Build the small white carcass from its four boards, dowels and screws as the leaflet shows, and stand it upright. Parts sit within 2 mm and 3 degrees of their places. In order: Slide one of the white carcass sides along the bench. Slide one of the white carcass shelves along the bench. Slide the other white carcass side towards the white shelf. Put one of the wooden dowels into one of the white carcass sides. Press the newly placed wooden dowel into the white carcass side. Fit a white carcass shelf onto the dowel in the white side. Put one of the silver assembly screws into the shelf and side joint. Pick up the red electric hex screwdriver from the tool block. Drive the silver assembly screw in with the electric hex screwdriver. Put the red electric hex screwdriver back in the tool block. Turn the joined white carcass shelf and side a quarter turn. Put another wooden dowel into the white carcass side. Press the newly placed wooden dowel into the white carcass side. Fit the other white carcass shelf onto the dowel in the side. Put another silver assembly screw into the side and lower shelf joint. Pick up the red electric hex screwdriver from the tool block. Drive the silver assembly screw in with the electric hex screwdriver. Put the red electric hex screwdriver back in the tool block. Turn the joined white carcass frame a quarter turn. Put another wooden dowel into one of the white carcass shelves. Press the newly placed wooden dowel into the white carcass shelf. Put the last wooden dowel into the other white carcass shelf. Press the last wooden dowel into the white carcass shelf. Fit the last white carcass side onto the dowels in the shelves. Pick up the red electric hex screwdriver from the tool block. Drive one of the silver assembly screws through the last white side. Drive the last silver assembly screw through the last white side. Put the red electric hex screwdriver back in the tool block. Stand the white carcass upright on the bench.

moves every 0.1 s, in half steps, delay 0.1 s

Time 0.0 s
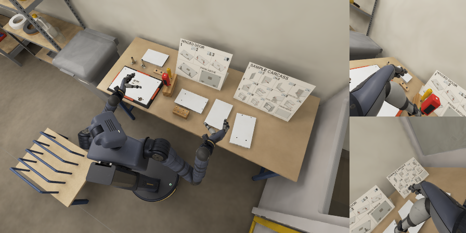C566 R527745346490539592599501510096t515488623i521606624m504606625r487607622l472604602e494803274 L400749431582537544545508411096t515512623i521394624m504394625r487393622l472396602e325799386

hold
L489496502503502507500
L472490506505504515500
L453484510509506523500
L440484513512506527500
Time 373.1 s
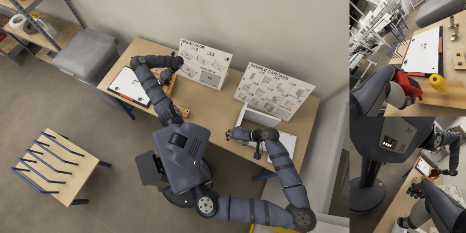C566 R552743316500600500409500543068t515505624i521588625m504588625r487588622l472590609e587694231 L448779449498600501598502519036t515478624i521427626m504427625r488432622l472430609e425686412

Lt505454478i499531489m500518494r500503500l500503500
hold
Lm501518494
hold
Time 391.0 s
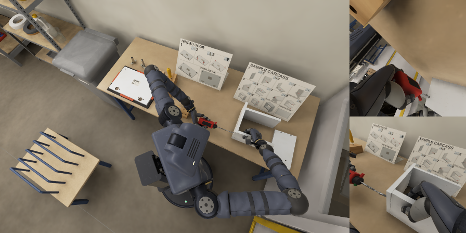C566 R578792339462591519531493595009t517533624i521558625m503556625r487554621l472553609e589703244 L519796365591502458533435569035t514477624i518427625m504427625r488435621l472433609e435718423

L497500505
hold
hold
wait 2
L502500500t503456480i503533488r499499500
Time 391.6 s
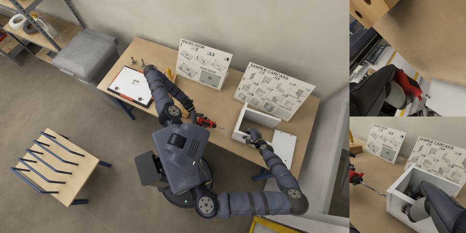C566 R578792339462591519531493595009t517533624i521558625m503556625r487554621l472553609e589703244 L518796366591502458533435569035t514477624i518427625m504427625r488435621l472433609e434718422

L502498500498498500500
Li499531489m500520492
L502500502t506455480i493523492m498521492
Lt510454480r501500500
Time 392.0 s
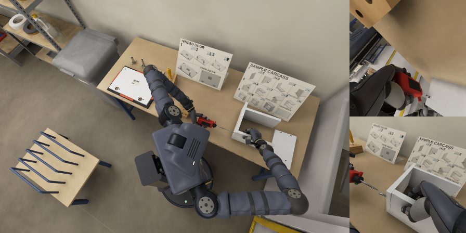C566 R578792339462591519531493595009t517533624i521558625m503556625r487554621l472553609e589703244 L518796365591501459532436569035t509478624i528431625m507426626r487435622l472433609e434718422

Lt511455480i497526491
Li497528490
hold
hold
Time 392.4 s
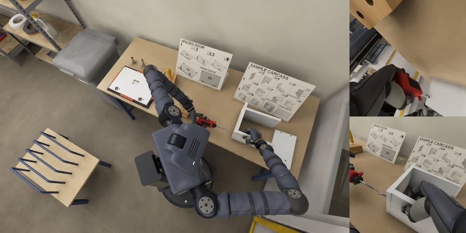C566 R578792339462591519531493595009t517533624i521558625m503556625r487554621l472553609e589703244 L518796366591501459532436569035t513478624i523428626m504427625r488435621l472433609e434718422

L504502499500502500500
L504504499500504500500
Lt506454479i499529489m500518493
hold
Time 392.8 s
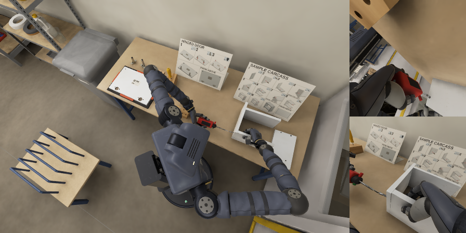C566 R578792339462591519531493595009t517533624i521558625m503556625r487554621l472553609e589703244 L518796365591501458533436569035t515478624i521428626m504428625r488435621l472433609e435718422

hold
hold
hold
L504500501498498500500
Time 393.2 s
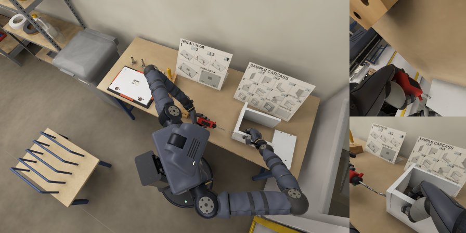C566 R578792339462591519531493595009t517533624i521558625m503556625r487554621l472553609e589703244 L518796365590501457533436569035t515478624i521428625m503428625r488435621l472433609e435718422

L502498500498498498500
L502500500
hold
L504500501
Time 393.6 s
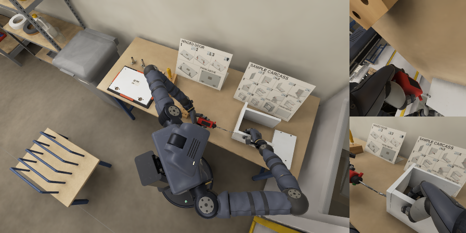C566 R578792339462591519531493595009t517533624i521558625m503556625r487554621l472553609e589703244 L518796365591500458532436569035t515478624i521428625m503428625r488435621l472433609e435718422

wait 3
L506498499500498502500
L509498498500496502500
L509498498
L509500498
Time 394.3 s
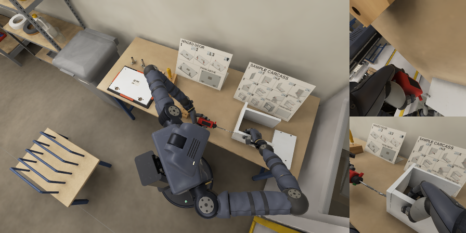C566 R578792339462591519531493595009t517533624i521558625m503556625r487554621l472553609e589703244 L519795365591501460531436570035t515478624i521428625m503428625r488435621l472433609e435718422

L508500500
L508500500
L508502500
hold
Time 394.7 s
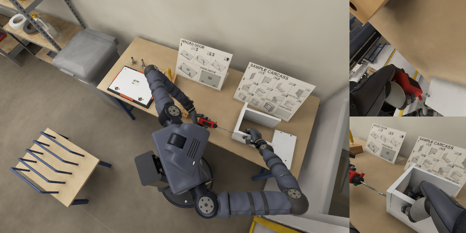C566 R578792339462591519531493595009t517533624i521558625m503556625r487554621l472553609e589703244 L520795364592501460531436570035t515478624i521428625m503428625r488435621l472433609e435718423

L508502500
L509502498
Lt504454479i499530489m502517494
hold
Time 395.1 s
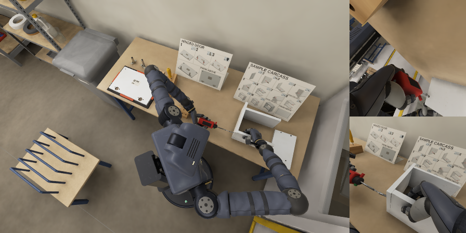C566 R578792339462591519531493595009t517533624i521558625m503556625r487554621l472553609e589703244 L520796364592501460531436570035t515478624i521428625m503428625r488435621l472433609e436719423

L508500500
hold
hold
hold
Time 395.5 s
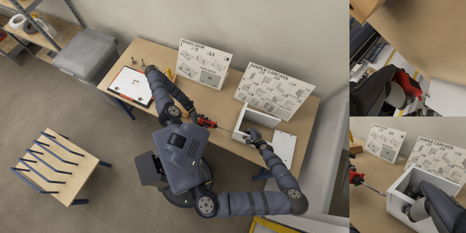C566 R578792339462591519531493595009t517533624i521558625m503556625r487554621l472553609e589703244 L520796364592500460531436570035t515478624i523428625m505427625r488435621l472433609e436719423

hold
R497526493
R496526491
R494526489l501498499
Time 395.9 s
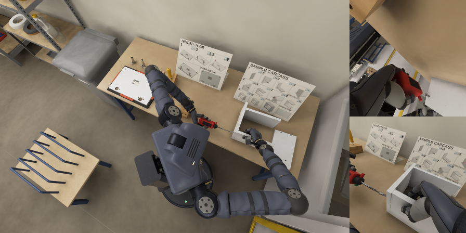C566 R578792339462591519531493595009t517533624i521558625m503556625r487554621l472553609e589703243 L520796364592500460531436570035t514478624i523428625m505427625r488435621l472433609e436719423

R494526489
Lt506454479i497529489
R496526491
R497526493
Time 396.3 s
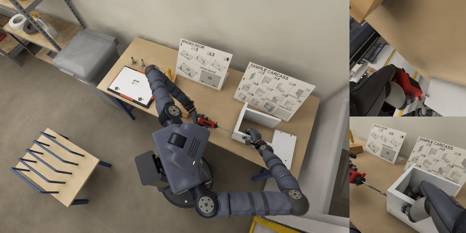C566 R578792338463591519531492595009t517534623i521558626m503556625r487554621l472552609e589702243 L520796364592500460531436570035t514478624i523428625m505427625r488435621l472433609e436719423

R498526498
hold
hold
hold
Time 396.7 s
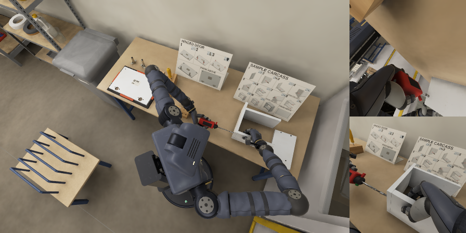C566 R578792338463591519531492595009t517533624i521558625m503556625r487554621l472552609e589703243 L520796364592500460531436570035t515478624i521428625m505427625r488435621l472433609e436719423

L506500501
L510498500
L515498499
L517498496
Lt507454479i499530489
